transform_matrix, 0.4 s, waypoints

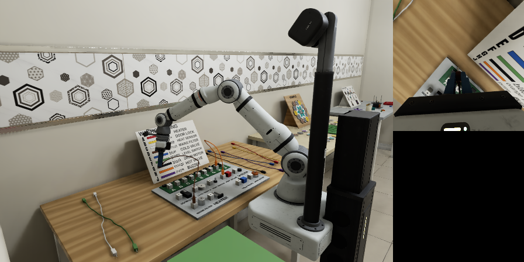R 627 299 946, 0 19 -98, 73 -67 -13, 12. Base. Camera -384 958 1415, 72 -65 -25, -68 -73 -3
matrix: 0.687 0.727 0.000 0.627 0.715 -0.675 0.185 0.299 0.134 -0.127 -0.983 0.946; gripper: 0.012
base: 0.000 0.000 0.000

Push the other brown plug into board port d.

matrix: 0.562 0.803 -0.197 0.592 0.772 -0.595 -0.221 0.230 -0.295 -0.027 -0.955 0.946; gripper: 0.000
base: 0.000 0.000 -0.001
